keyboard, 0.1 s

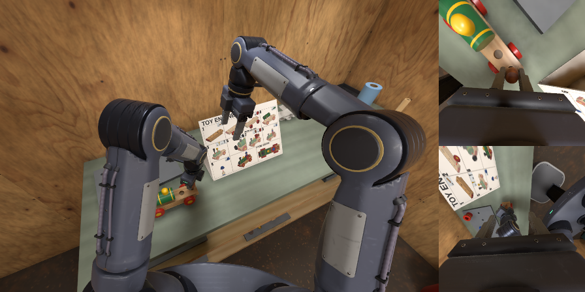R 35 380 441, -16 99 -7, 41 0 -91, 72. L -120 678 426, -16 98 6, 35 0 94, 28. Base. Camera 769, 0 72 69, 100 0 0

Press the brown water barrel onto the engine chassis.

L> a1 f3 s1 x28
